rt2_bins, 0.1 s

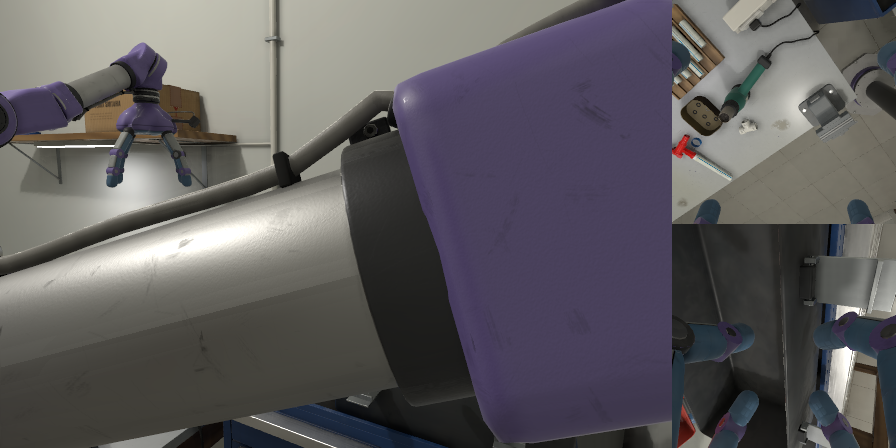R 595 -521 1100, 44 8 -90, -56 80 -20, 76, tips 0 -48 178, 48 0 178, 0 47 179, -48 0 179. L 735 258 1389, 0 0 -100, 0 -100 0, 195, tips 0 110 179, 110 0 179, 0 -110 179, -110 0 179. Camera -38 -531 1433, 92 35 -15, 36 -93 1

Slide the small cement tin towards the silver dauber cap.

0 128 141 138 145 125 124 156 128 128 128 128 128 128 128 128 128 128 128 128 128 128 128 128 128 128 0 128 128 128 128 128 128 128 128 128 128 128 128
